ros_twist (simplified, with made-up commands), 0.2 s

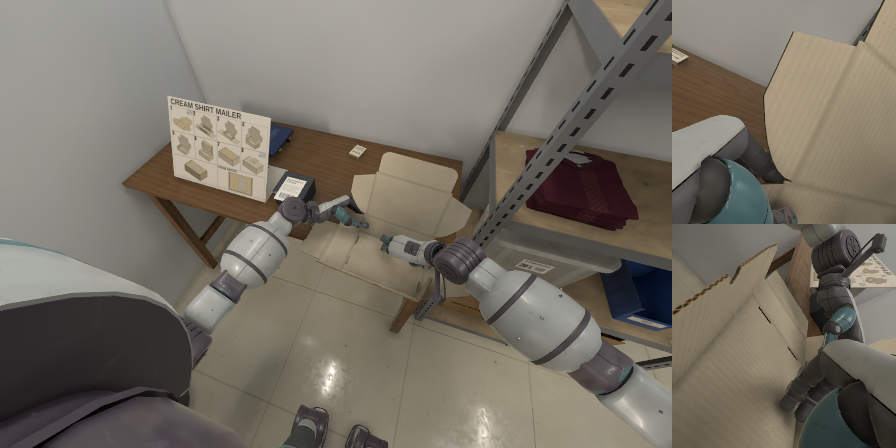R 568 -35 23, 46 -3 -89, 17 98 5, 71, tips 18 12 153, 29 104 154, 6 103 154. L 630 107 43, -8 -89 -44, -100 8 3, 0, tips 23 -55 150, 30 -74 154, 6 -68 153. Base. Camera 98 25 757, 56 20 -80, 33 -94 0

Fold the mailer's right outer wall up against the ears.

right_twist: {linear: {x: 0.000, y: 0.000, z: 0.000}, angular: {x: 0.00, y: 0.00, z: 0.00}}
right_gripper: {position: 0.069}
right_thumb: {thumb_x: 0.000, thumb_y: 0.000, thumb_z: 0.000}
right_index: {index_x: 0.000, index_y: 0.000, index_z: 0.000}
right_middle: {middle_x: 0.000, middle_y: 0.000, middle_z: 0.000}
left_twist: {linear: {x: 0.004, y: 0.003, z: -0.005}, angular: {x: 0.00, y: 0.00, z: 0.00}}
left_gripper: {position: 0.001}
left_thumb: {thumb_x: 0.000, thumb_y: 0.000, thumb_z: 0.000}
left_index: {index_x: 0.000, index_y: 0.000, index_z: 0.000}
left_middle: {middle_x: 0.000, middle_y: 0.000, middle_z: 0.000}
cmd_vel: {linear: {x: 0.000, y: 0.000}, angular: {z: 0.00}}
